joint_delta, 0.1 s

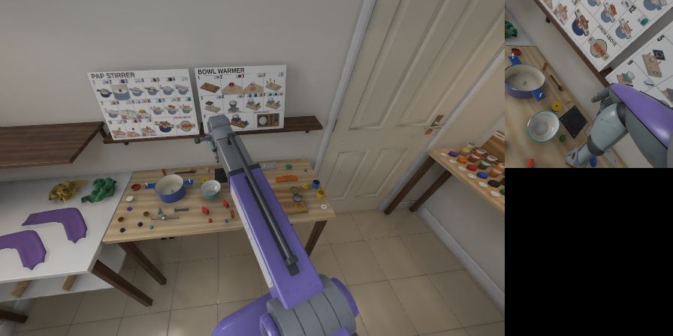R joints 2 102 114 1 -65 -2, 744 -3 328, 0 0 -100, 100 0 0, 67, tips 15 -10 122, 16 103 119, 6 41 95, -9 34 87, -20 38 85. Torso joints 708. Base. Camera 31 136 892, 66 -31 -69, -43 -90 0

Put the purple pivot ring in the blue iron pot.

R500500500500500500498t500500500i500500500m500496493r500498494l502494487
